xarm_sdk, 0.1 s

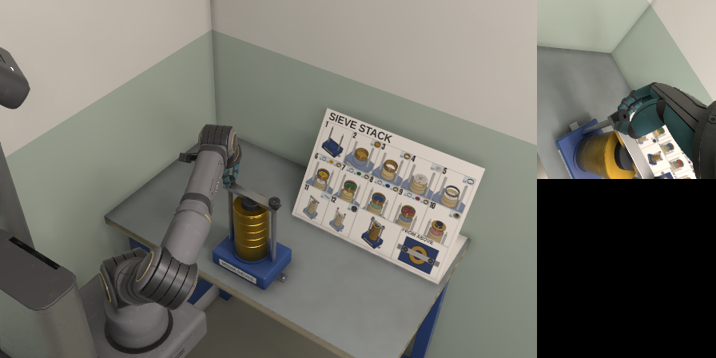R 373 -20 243, -1 -1 -100, 93 36 -1, 16, tips 11 25 104, 22 53 105, 4 56 105. Base. Camera -506 -713 1207, 63 42 -65, 56 -83 1
arm.set_servo_cartesian([373.1, -19.9, 242.6, -179.4, 0.2, 111.4])
arm.set_gripper_position(173)
arm.move_thumb(10.7, 25.1, 103.7)
arm.move_index(21.6, 52.7, 104.6)
arm.move_middle(4.0, 55.6, 105.1)
base.move(0.0, 0.0, 0.0)

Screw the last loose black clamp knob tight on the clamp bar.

arm.set_servo_cartesian([375.0, -19.6, 241.3, -179.7, 0.1, 69.7])
arm.set_gripper_position(14)
arm.move_thumb(16.7, 50.5, 92.2)
arm.move_index(17.3, 35.1, 96.7)
arm.move_middle(4.1, 43.7, 99.9)
base.move(-0.1, -0.1, 0.0)
